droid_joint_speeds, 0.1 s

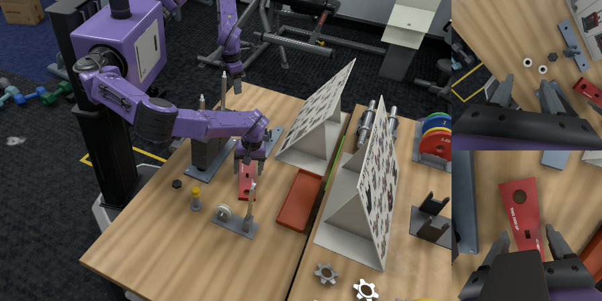R joints 97 38 61 90 -62 -78 -28, 534 -187 776, 0 0 -100, 99 17 0, 72. L joints 136 26 49 121 -50 -72 -52, 423 101 917, 15 9 -98, 52 -86 0, 50. Torso joints 688. Base. Camera 589 -991 1631, -12 71 -69, 98 21 5

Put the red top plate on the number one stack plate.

[-0.08, -0.04, -0.03, -0.06, -0.06, 0.10, -0.04, 0.23, 0.00, 0.00, 0.00, 0.00, 0.00, 0.00, 0.00, 0.47, 0.000, 0.000, 0.000, 0.00]
